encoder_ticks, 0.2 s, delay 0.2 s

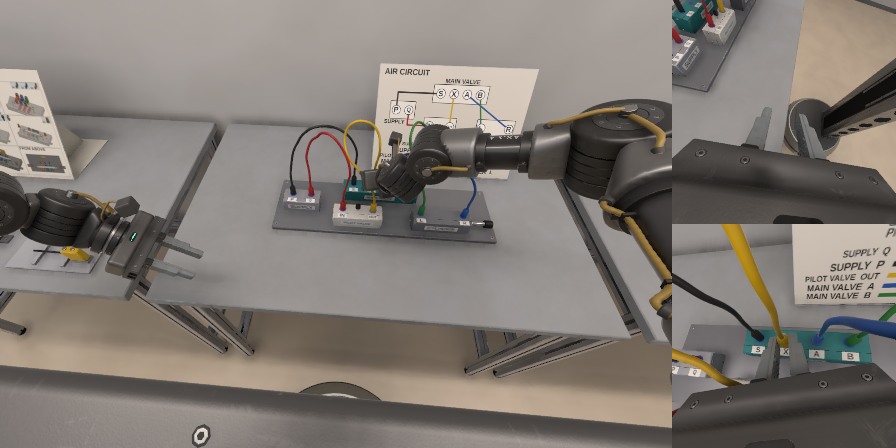R joints 85 14 -112 87 -37 -41 -44, 675 -53 102, 68 18 -71, 26 -97 0, 14. L joints 90 80 -115 121 -35 27 -137, 364 306 154, 0 -77 -64, -100 -1 0, 34. Torso joints 790. Base. Head 5 54. Camera 123 6 656, 58 5 -81, 8 -100 0
3013,2212,777,3043,1623,1586,1549,14,3073,2958,736,3421,1645,2353,491,34,790,0,0,2048,2100,2667

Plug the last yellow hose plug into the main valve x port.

2992,2194,764,2979,1672,1610,1506,0,3073,2957,736,3420,1646,2354,491,34,790,0,0,2048,2100,2667
